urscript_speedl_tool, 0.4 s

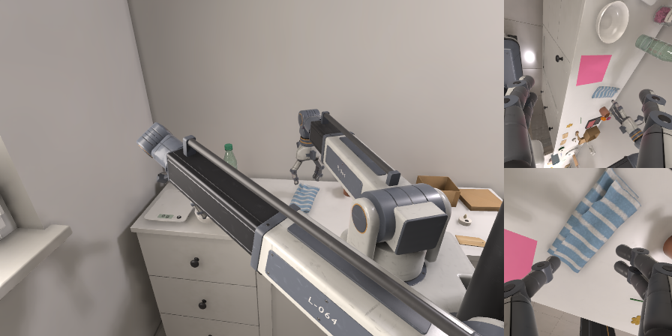R 187 572 1006, 0 100 1, 94 0 35, 69, tips 0 -44 146, 12 43 147, -12 42 147. L -154 439 728, 29 83 47, -8 -47 88, 126, tips 0 75 145, 12 -74 147, -12 -74 147. Camera 1478, -2 46 89, 100 5 0

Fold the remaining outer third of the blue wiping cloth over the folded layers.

speedl(in_tool([-0.001, -0.001, -0.001, 0.00, 0.00, 0.00]), a=5) # right
rq_move(148) # right
set_thumb([0.000, 0.012, 0.000]) # right
set_index([0.000, -0.011, 0.000]) # right
set_middle([0.000, -0.007, 0.000]) # right
speedl(in_tool([0.000, 0.000, 0.000, 0.00, 0.00, 0.00]), a=5) # left
rq_move(0) # left
set_thumb([0.000, 0.000, 0.000]) # left
set_index([0.000, 0.000, 0.000]) # left
set_middle([0.000, 0.000, 0.000]) # left
